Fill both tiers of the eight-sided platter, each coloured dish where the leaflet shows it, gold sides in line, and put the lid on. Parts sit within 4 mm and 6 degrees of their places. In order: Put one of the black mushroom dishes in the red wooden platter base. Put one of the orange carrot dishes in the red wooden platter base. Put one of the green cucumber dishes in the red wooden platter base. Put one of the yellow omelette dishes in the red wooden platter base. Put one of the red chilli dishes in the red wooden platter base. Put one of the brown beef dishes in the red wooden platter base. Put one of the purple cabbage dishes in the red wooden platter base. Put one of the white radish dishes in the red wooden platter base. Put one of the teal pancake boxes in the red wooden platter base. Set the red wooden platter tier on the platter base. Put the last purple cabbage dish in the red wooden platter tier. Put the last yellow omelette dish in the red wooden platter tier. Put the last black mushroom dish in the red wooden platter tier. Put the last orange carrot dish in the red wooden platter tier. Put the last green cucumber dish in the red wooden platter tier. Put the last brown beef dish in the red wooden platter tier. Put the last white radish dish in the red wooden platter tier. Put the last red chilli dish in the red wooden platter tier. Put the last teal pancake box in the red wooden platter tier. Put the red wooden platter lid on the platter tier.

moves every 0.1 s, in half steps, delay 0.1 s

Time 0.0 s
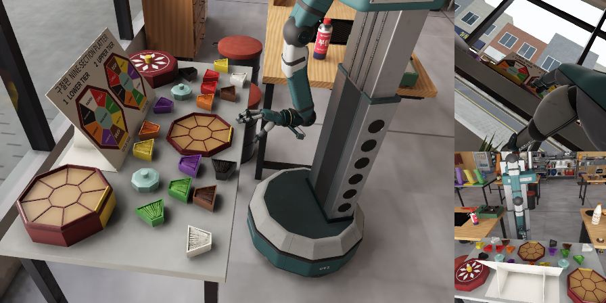C542 R523707510420554473445416494096t515488623i521606624m504606625e556617523

hold
R500498500502500491500
R497492500506500479500
R496486499507500475500
R496486499506500477500
R497474498507500475500
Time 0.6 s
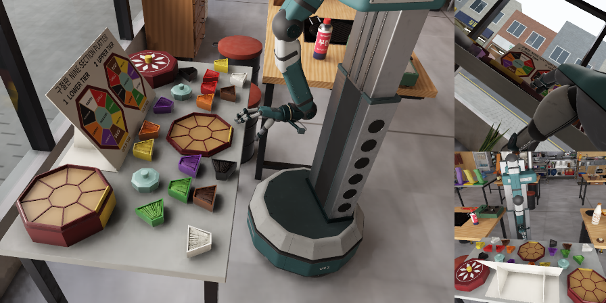C542 R523705510428565475434425491096t515488623i521606624m504606625e547611521

R494450495508498471500
R489426481514492473500
R483410463522482476500
R476400443528472487500
R473398425532464495500
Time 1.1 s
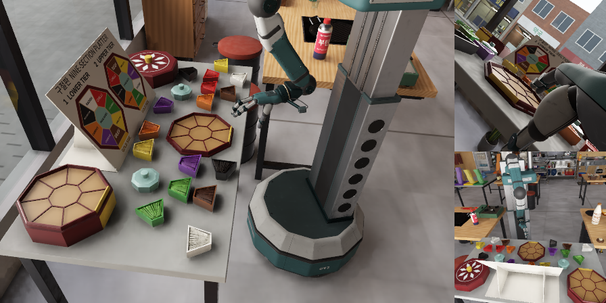C542 R521689505448583481420444476096t515488623i521606624m504606625e526590512

R470398409537458496500
R468396403542456492500
R466394399546454488500
R464396397548454485500
R465396396549454483500
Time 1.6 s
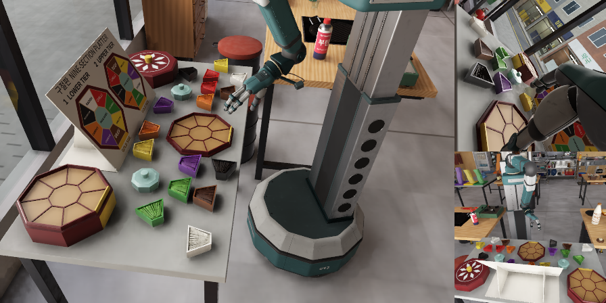C542 R512660479460592498438472427096t515488623i521606624m504606625e520536486

R467396397548454485500
R470400399544456486500
R469406401542456490500
R471422408534458496500
R475438416526462500500
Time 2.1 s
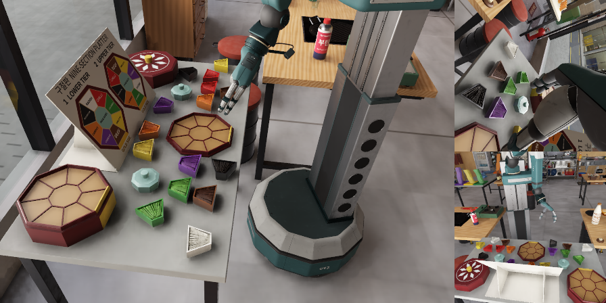C542 R505637458465592519468508406096t515488623i521606624m504606625e535500483

R483462435516472502500
R490480458508482503500
R495494478
hold
R500500497500500500500
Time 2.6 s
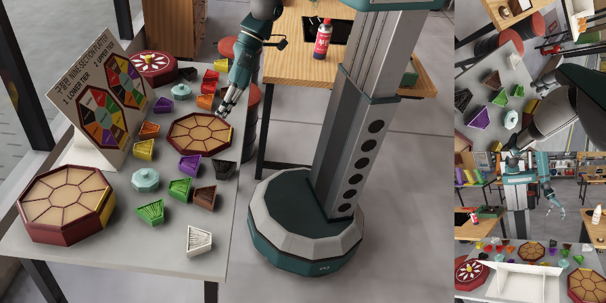C542 R501630446460589522485517403096t515488623i521606624m504606625e542492482

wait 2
Rm500498500
Ri498500500m500480499
Ri496500500m500456486
Ri495500500m501445462
Ri496500500m502458456
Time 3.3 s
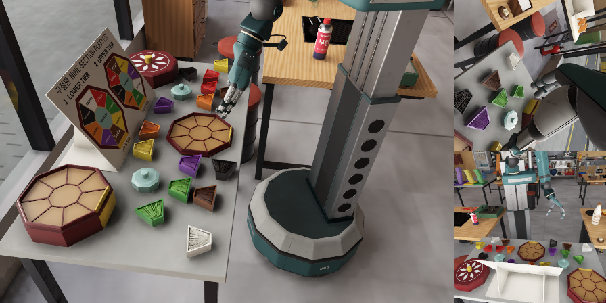C542 R501630446460589522486517403092t515488623i519606624m504584623e542492482

Rm502481468
Rm501496486
Rm500499494
Rm500500495
R500504500
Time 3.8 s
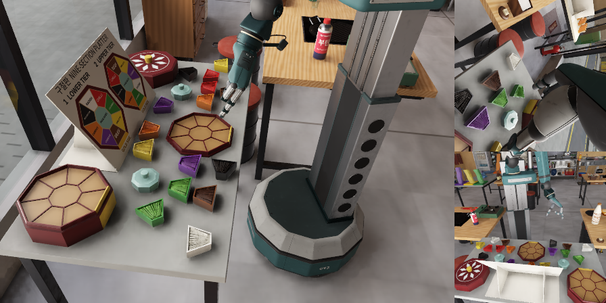C542 R501630446460589522486517403072t515488623i515605624m506544578e542492482

R500512500e500512500
R500522500e502522501
R502532501e502532501
R500540500e500540500
R500550500e497550498
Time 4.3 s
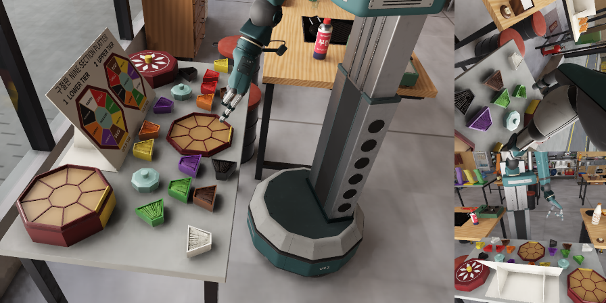C542 R501634446460589522486517403072t515488623i515606624m506544574e542497482

R500554500e495552496
R500548500e497548498
R500542500e500544500
R502542501e502542501
R502544501e500544500
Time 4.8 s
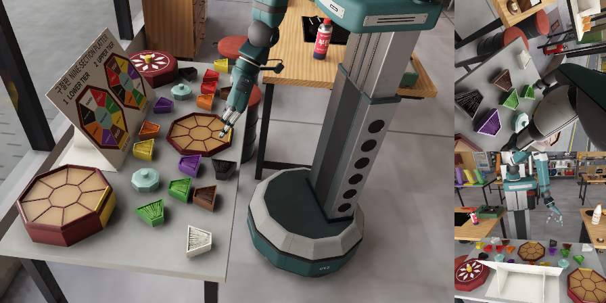C542 R501647446460589522486517403072t515488623i515606624m506544574e541509481

R500544500e498544499
R500540500e500542500
R499542502e500542500
R500540500e502540501
R500544500e500544500
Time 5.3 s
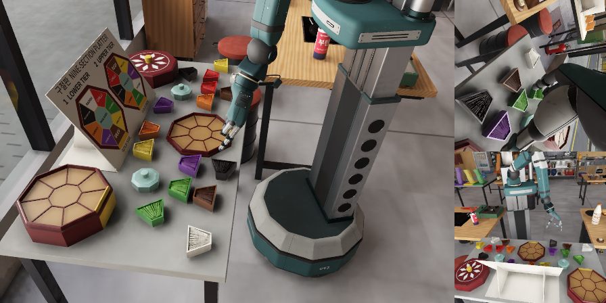C542 R501660446460589522486517403072t515488623i515606624m506544574e541523481

R500544500e500544500
R500542500e500542500
R500540500e500542500
R502542501e500542500
R500542500e500542500
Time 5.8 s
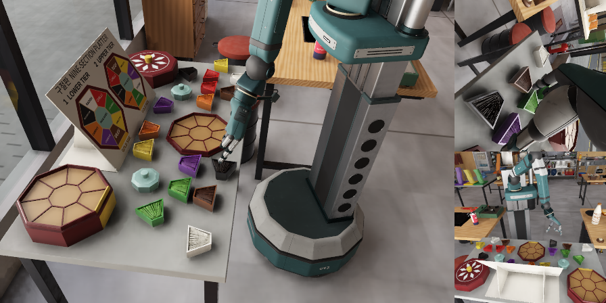C542 R501671446460589522486517403072t515488623i515606624m506544574e541534481

R500540500e500542500
R500536500e502538501
R502530501e505532504
R500520500e505522504
hold
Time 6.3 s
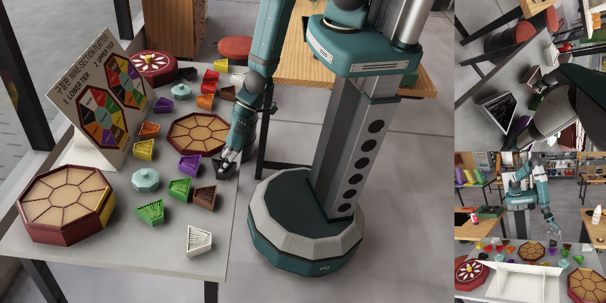C542 R501680446460589522486517403072t515488623i515606624m506544574e541542481

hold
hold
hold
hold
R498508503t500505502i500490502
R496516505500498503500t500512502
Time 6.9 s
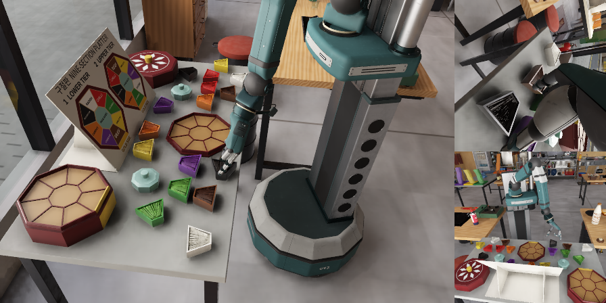C542 R501681446460589522486517403072t515488623i515606624m506544574e542543482

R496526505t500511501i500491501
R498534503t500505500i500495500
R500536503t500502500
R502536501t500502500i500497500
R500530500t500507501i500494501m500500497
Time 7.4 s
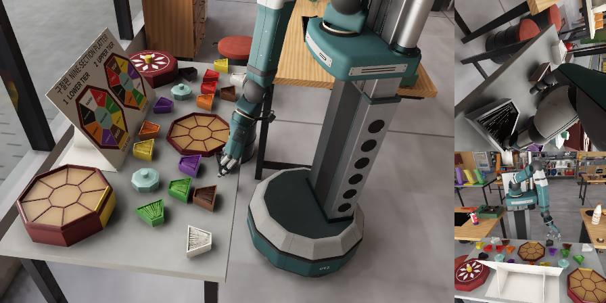C542 R501688447459588522486518403055t515499625i516593626m506544574e539549479

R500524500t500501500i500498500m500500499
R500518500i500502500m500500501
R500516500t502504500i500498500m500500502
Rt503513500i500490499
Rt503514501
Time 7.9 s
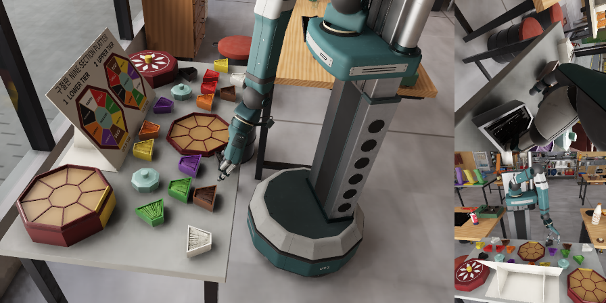C542 R500692447459588522486518403056t512496624i515591626m506544574e537553478

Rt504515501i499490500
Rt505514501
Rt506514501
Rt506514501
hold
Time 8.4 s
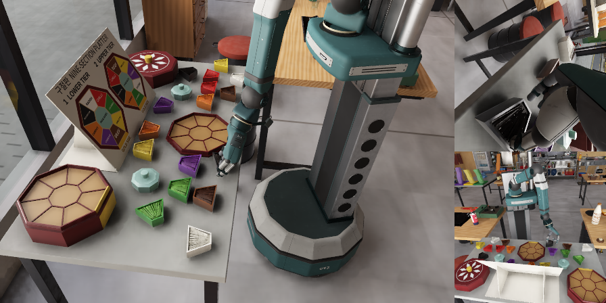C542 R499692448459588523486519403043t509503624i515577626m506544574e537553479

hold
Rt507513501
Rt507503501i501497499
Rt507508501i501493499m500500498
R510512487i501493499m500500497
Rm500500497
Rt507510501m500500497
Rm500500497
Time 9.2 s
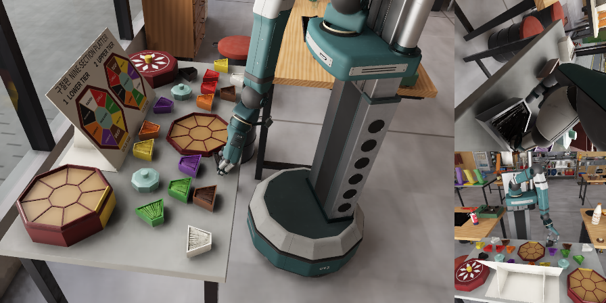C542 R499692448459588523486519403039t508503624i516570625m506544571e537553479

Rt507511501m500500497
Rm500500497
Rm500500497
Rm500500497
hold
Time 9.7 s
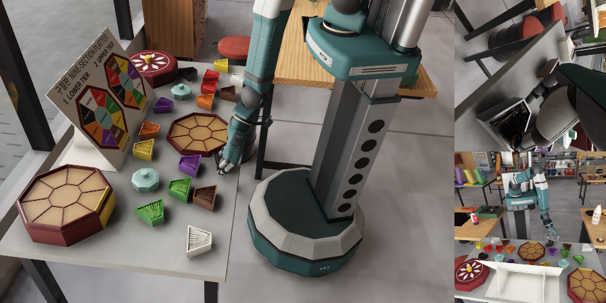C542 R499692448459588523486519403039t508503624i516570625m506544566e537553479

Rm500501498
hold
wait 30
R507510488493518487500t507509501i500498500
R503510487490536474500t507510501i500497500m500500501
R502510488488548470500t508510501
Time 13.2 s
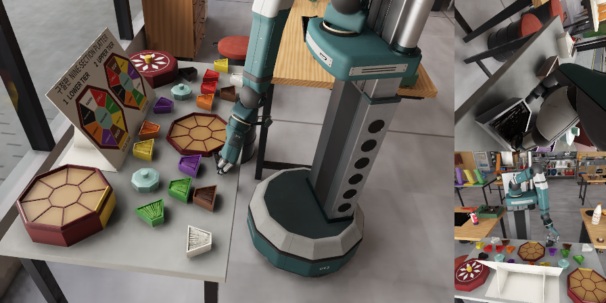C542 R499692448466591525479519404038t506504623i516569625m506545564e536553479

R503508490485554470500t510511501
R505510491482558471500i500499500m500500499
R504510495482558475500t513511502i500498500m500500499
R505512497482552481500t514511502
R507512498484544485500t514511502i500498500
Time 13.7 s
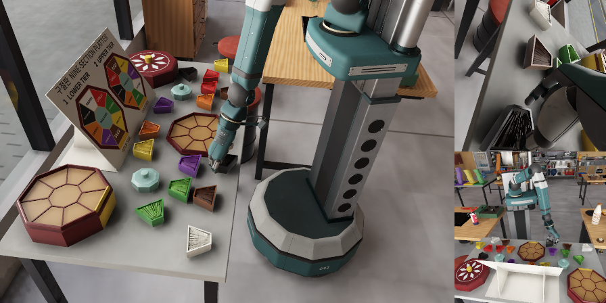C542 R498692447503598521439518423035t501506622i516565625m506545564e534552482

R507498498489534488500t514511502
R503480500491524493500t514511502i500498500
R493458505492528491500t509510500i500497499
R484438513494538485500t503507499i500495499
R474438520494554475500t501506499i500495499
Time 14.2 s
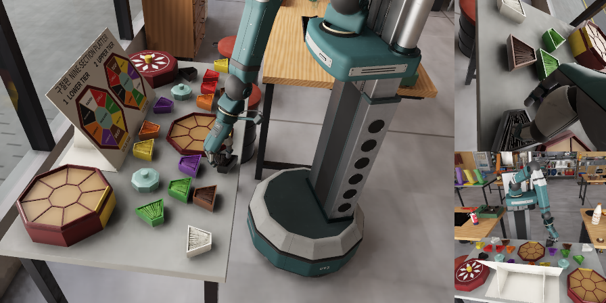C542 R498684448519597511422522442020t515518624i516562624m506545564e536546486

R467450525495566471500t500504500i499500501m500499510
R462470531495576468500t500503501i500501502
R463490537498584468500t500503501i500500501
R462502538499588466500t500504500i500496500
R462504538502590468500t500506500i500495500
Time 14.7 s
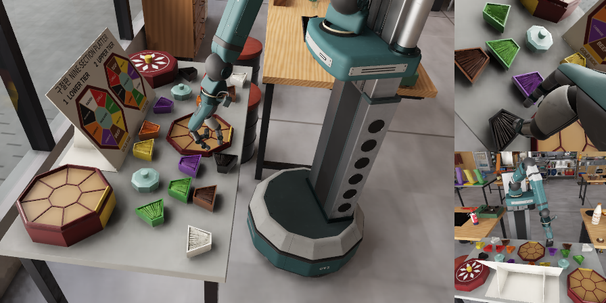C542 R491677454543589487410543495014t515523624i516561625m506543574e534543492

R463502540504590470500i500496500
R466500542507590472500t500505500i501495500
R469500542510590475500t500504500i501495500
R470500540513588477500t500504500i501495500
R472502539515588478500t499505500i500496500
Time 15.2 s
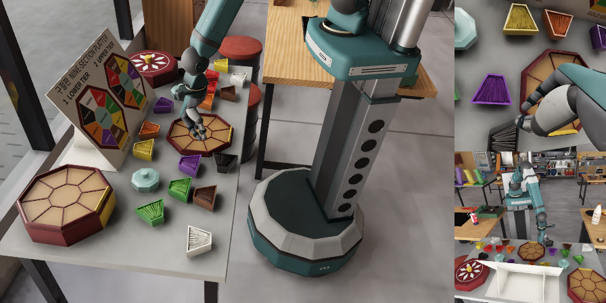C542 R482677464540580455449560561004t516530624i517554626m506544574e527547497

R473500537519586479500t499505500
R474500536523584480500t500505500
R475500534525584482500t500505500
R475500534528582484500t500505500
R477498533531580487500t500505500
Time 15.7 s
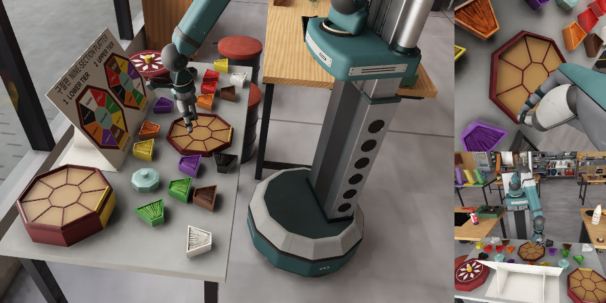C542 R473677474515585449520548585000t515537624i517551626m506544574e521554501

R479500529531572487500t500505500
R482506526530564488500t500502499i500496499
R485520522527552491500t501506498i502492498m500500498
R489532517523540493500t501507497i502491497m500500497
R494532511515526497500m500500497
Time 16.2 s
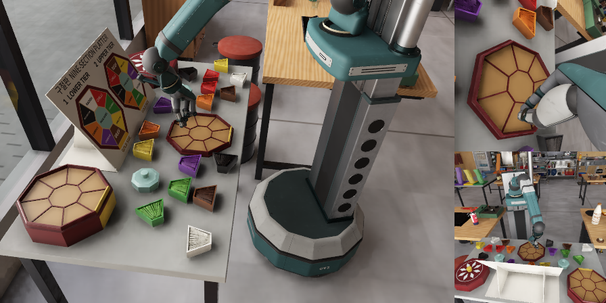C542 R468679482499595469570522568000t515540624i517550625m506544573e516565502

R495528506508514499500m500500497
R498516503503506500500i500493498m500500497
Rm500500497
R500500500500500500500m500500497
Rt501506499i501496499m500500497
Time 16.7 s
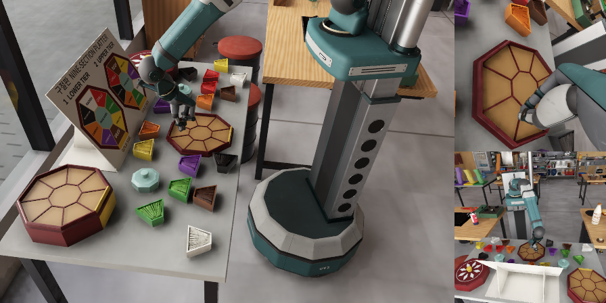C542 R467684483498597475576517562000t515539624i517549625m506544568e514573501

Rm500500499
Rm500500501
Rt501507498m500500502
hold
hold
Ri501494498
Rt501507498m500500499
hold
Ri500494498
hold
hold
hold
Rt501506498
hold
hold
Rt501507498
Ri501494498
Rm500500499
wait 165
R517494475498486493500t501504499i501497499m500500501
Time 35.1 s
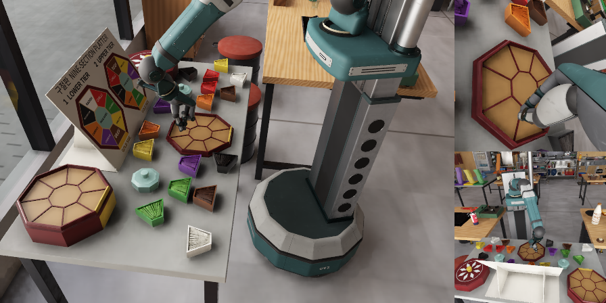C542 R467684483498597475576517562000t515540625i517550625m506544566e514573501

R540488450494472488500t500488501i499514502m500500503
R567488423493456479500t501472501i498532502m500500506
R587488410491444473500t501466500i498543500m500500506
R598494409489438468500t500471498i499531498m500500505
R595498420489442468500i500519496
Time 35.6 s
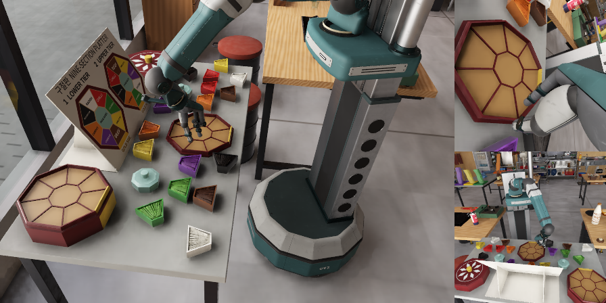C542 R484681466523594474552511584035t516512626i515581629m506544572e521574488

R581500440491452473500t499493499i500507497
R560500461493466479500
R532502482497482488500i500501500
R510500497
hold
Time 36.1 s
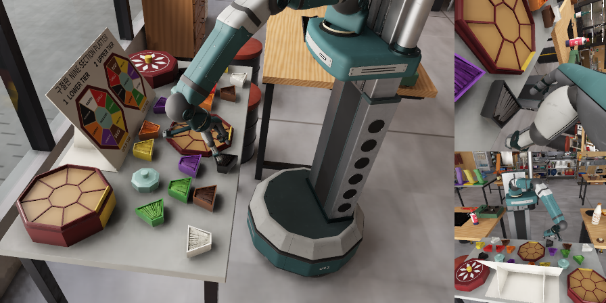C542 R501681454547586480525508597052t515501624i515593625m506543574e526576479

hold
R499500502
hold
R500510500
R500528500499500502500
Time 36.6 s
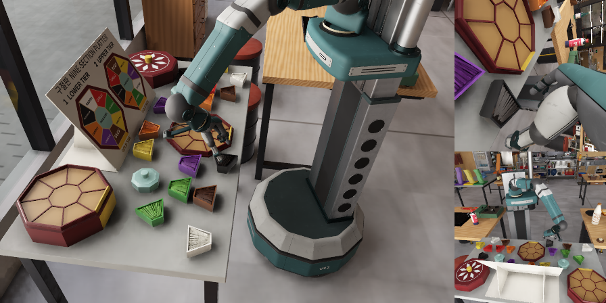C542 R501681454548586480525508597052t515501624i515593626m506543574e526576480

R500540500
R500544500
R500538500
R500528500
R500518500
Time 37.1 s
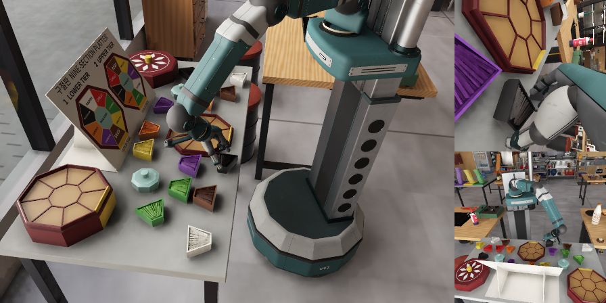C542 R501690454547586480525509597052t515501624i515593626m506543574e525584479

R500508500
hold
hold
Rt500512500i500489500
hold
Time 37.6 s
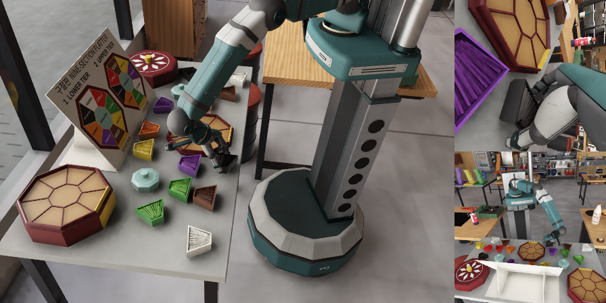C542 R501693454547586480525509597052t515501624i515592626m506543574e525586479

Rt500511500i500489500
Rt500499500i500501500
Rt500502500i500497500m500500499
Rt501504500i501495500m500500497
Rt501506500i501494500
Rt500507500i500493500m500500497
Rm500500497
Rm500500497
Rm500500497
R502500501502506507500m500500497
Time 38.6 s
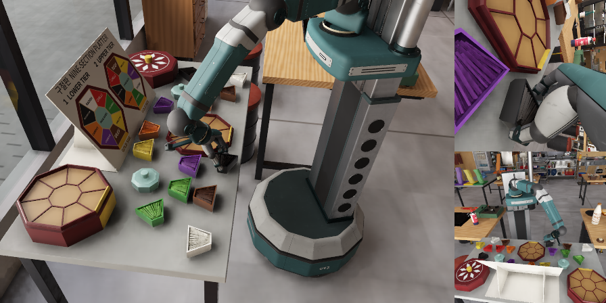C542 R501693454547586480525509597037t515511625i515582626m506544569e525586479

R504498501506516518500
R506498502510526526500m500500497
R507498501512532530500
R506498499513536531500
R507500498513536528500
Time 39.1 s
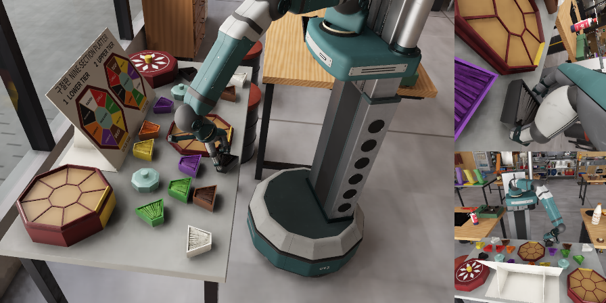C542 R501693454529594479539508592037t514511625i515582626m506544565e527578478

R507500498514534524500
R504500498513530518500
R501500498510522513500
hold
hold
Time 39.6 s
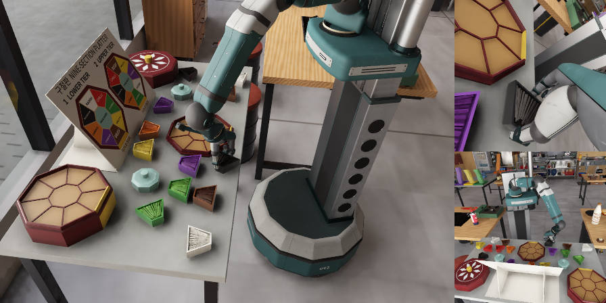C542 R501693454504599486561509578037t514511625i515582626m506544564e530573477

hold
hold
R498484503496496499500t502508499i501492499m500501500
R495466506490490500500t502513499i501488499
R487450510481480498500i501487499m500501499
R480444515474470497500t501514498i501486498
